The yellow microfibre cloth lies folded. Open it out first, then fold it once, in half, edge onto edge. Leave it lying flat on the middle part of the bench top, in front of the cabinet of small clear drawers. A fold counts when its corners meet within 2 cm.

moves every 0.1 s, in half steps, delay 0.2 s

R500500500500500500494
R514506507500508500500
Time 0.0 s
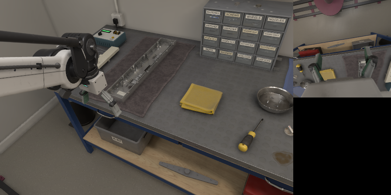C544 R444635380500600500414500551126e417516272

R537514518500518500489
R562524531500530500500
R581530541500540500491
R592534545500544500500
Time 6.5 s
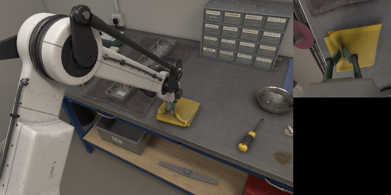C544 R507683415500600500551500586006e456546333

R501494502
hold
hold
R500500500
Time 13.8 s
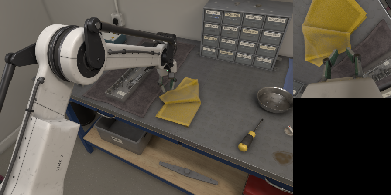C544 R505675445500600500405500468029e455557345

R464550492500488500500
R464558492500488500500
R472560492500490500500
R482556494
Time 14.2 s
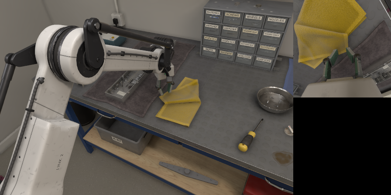C544 R500682444500600500407500463029e454558347

R490540498
R497522500500498500490
R501510502
R504508505500500500481
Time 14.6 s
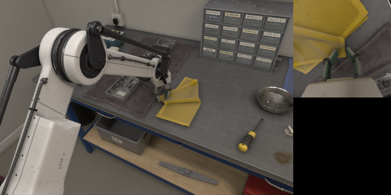C544 R498689443500600500408500460029e454561349

R507508505
R508504503500502500495
R508504503500500500495
R510504502
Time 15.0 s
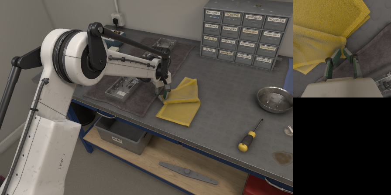C544 R499690444500600500408500460005e454562349

hold
R507506502
R504506502500500500490
hold
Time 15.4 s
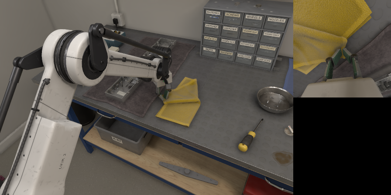C544 R499689444500600500408500460004e454562349

hold
R511480501500508500500
R521452500500516500500
R540422500500526500500
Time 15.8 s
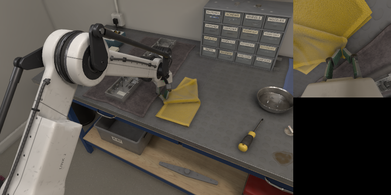C544 R500689444500600500408500461004e454562349

R556402497500532500500
R580402497500536500500
R601410497500536500500
R618426495500536500500
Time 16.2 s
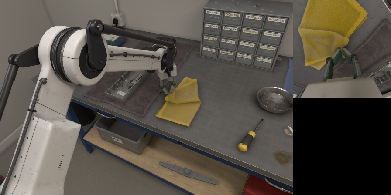C544 R508675444500600500403500476004e456558345

R628442495500534500500
R635458494502532499500
R639470496502530499500
R642482496500530497500
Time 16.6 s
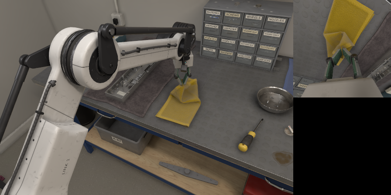C544 R528664443499600500400499495004e464560343

R642494496500530497500
R641506494500530497500
R641518494502530499500
R641530494503530497500
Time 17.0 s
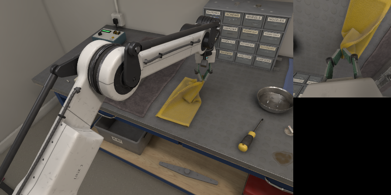C544 R551662442500600500401500512004e475572344

R636542495505532496500
R628556495511534491500
R619570494515536487500
R601582494518536487500
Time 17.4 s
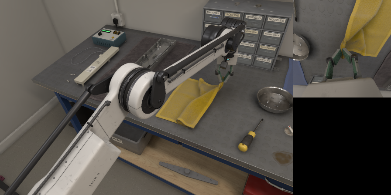C544 R573668441501600502404501529004e487592346

R581588496518536487500
R557582498513532491500
R538568498510526494500
R520544499
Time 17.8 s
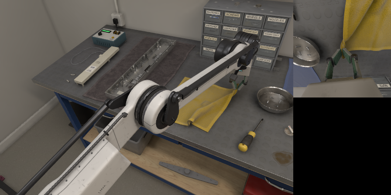C544 R588682440509599510412504548004e493602345

R508524501
hold
R500502500500502500500
hold
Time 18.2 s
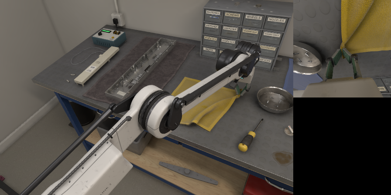C544 R591687440511599512415504553004e494605345

hold
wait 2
R500498500500500500515
R500496500500500500528
R502492499
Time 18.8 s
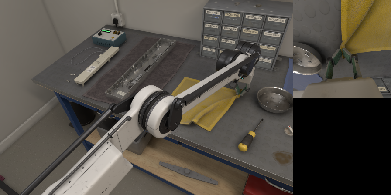C544 R591687440511599511416504554007e494605345

R503486497
R503468492
R500452484498502501500
R480440465497504503500
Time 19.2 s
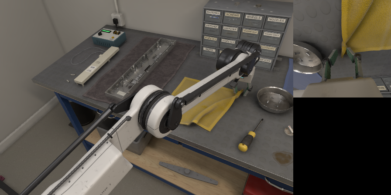C544 R591685440511599511416504554032e494603344

R454438444495508504500
R427450423495510507500
R410464409495512507500
R402484402494512508500
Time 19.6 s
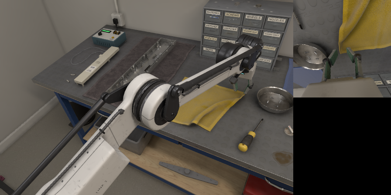C544 R585676432510599509418503557032e490585340

R398496398492512509500
R396502399491512511500
R396506399491512511500
R401506401492512509500
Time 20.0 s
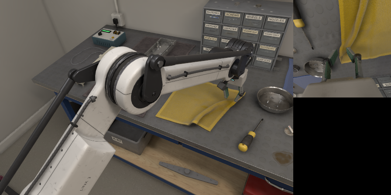C544 R569674416507600506422501562032e481564332

R406506407492512509500
R419506419494510508500
R435506437494508508500
R459504459494506505500
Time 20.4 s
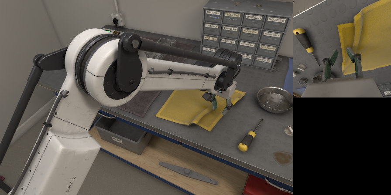C544 R553675401502600502426500567032e474551325

hold
hold
hold
hold
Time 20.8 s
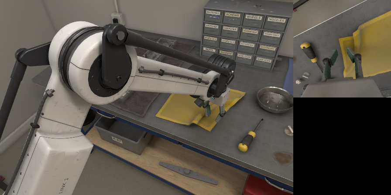C544 R548675396500600500428500569032e472548323

R499518498500498500500
R499536496500496500500
R498554494500494500500
R498562494500492500500
R498562494
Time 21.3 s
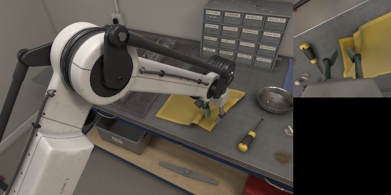C544 R548679396500600500427500568032e473550324

R499554496
R499538498
R500522500500500500488
R497508503
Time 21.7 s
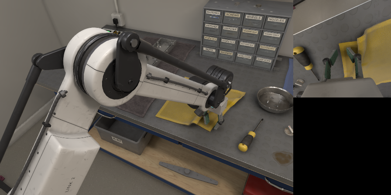C544 R547688395500600500425500566032e476554326

R495504504500500500480
R494506505
R494504505500500500495
R492506507500500500495
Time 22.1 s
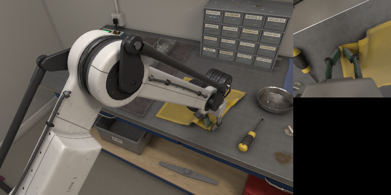C544 R547690395500600500425500566010e476555327

R494506505
R494506505
hold
R495504504500500500490
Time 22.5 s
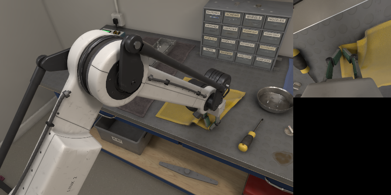C544 R546690396500600500425500566005e476555327

hold
hold
hold
hold
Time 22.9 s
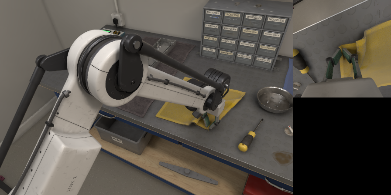C544 R546690396500600500425500566004e476555327

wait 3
R502484499500498500500
R506464489500494500500
R521452469500488500500
R532456446500484500500
R541480435500484500500
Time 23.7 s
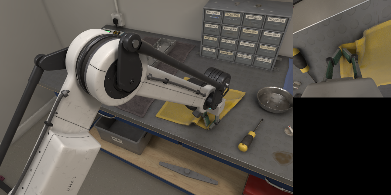C544 R546687396500600500423500564004e475552325

R541506435500484500500
R533526447499486498500
R522534465499488498500
R511526480
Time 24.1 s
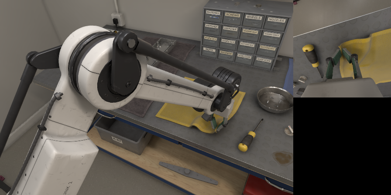C544 R552684385500600501418499557004e477551320

R505514490
hold
R500502500498498501500
hold
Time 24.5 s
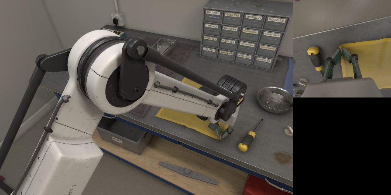C544 R554688382500600500416500554004e479552320

hold
hold
R500498500500500500514
R500496500502500499527
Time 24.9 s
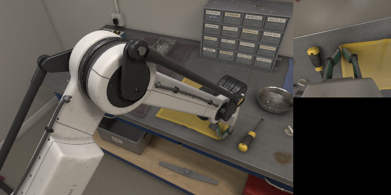C544 R554688382500600500416500553004e479552320

R502492499
R504486499
R509472498
R515456502
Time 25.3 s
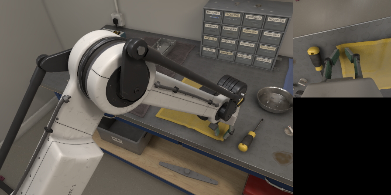C544 R554687382500600500416500553032e479551320

R525444523
R538442547502500499500
R550450573503500497500
R559462592505500496500
